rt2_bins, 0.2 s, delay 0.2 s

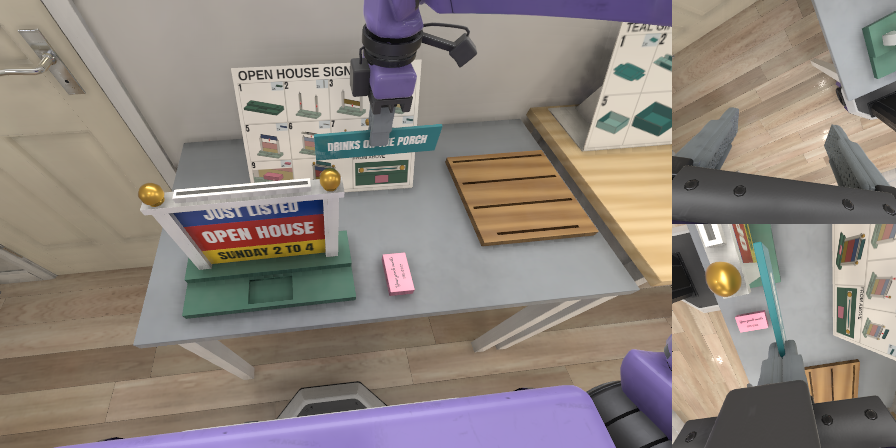R 493 -112 1067, 0 -1 -100, 100 1 0, 5. L 476 529 1102, 0 0 -100, -60 -80 0, 94. Base. Head -6 56. Camera 121 -7 1383, 56 -6 -83, -10 -99 0

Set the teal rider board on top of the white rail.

0 123 163 139 128 128 128 254 128 128 128 128 128 128 0 128 128 128 128 128
